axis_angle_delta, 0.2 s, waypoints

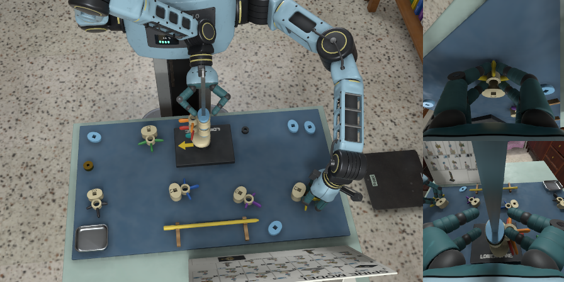R 389 49 182, 84 0 -54, -2 -100 -3, 39, tips 19 -28 112, 19 28 112, -19 26 112, -19 -28 112. L 568 331 29, -11 -18 -98, 85 -52 0, 2, tips 19 9 129, 19 -9 129, -19 -16 131, -19 16 131. Base. Camera 1106 1 1219, -53 5 -85, 8 100 1

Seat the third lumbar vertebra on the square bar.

right position: -3.2 0.0 1.0; rotation: 0.01 1.00 0.00 11.6; gripper: 3.9; thumb: 0.0 0.0 0.0; index: 0.0 0.0 0.0; middle: 0.0 0.1 0.0; ring: 0.0 0.0 0.0
left position: 0.0 0.0 0.0; gripper: 0.0; thumb: 0.0 -1.2 -0.5; index: 0.0 1.9 -1.1; middle: 0.0 2.7 -1.3; ring: 0.0 -2.7 -1.3
base: 0.0 0.0 0.0
